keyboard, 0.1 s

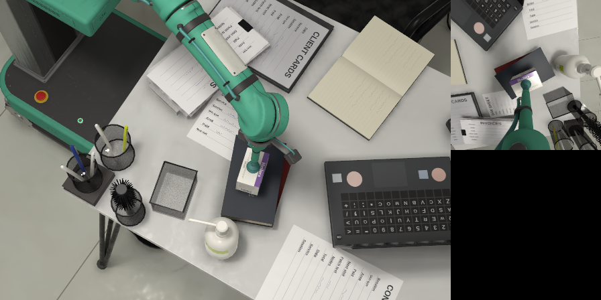R 90 1557 555, -1 100 0, -53 0 -85, 0. Camera 1686, 1 93 36, 100 -2 0

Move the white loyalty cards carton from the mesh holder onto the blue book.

> f5
